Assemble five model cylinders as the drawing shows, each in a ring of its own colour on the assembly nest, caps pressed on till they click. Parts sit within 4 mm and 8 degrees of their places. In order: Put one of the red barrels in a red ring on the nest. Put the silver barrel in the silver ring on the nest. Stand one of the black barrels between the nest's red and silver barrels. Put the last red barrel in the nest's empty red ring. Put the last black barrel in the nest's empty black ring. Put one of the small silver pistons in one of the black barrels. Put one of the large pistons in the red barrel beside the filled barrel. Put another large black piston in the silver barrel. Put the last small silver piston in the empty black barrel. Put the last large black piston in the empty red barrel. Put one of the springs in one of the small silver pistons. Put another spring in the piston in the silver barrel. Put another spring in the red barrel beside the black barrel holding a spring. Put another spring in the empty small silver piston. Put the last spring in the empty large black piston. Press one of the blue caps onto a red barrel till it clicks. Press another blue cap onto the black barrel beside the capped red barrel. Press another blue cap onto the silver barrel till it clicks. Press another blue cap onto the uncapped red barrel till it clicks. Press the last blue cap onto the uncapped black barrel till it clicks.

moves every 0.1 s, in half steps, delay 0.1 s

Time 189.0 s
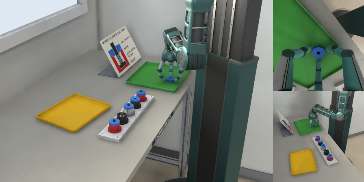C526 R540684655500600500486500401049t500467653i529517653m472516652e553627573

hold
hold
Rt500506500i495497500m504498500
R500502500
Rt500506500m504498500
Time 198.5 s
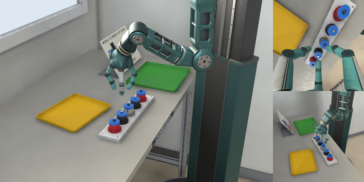C526 R485658570500600500589500455049t500468652i529516652m471517652e560627574

hold
R500500500
hold
hold
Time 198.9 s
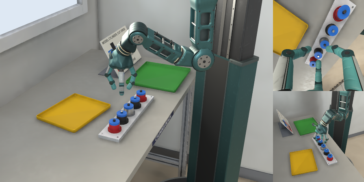C526 R485658570500600500589500455049t500468652i529516652m471517652e560627574

hold
hold
hold
hold
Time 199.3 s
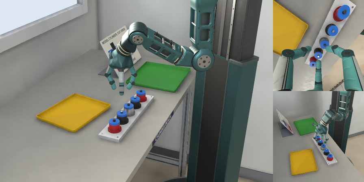C526 R485658570500600500589500455049t500468652i529516652m471517652e560627574

done
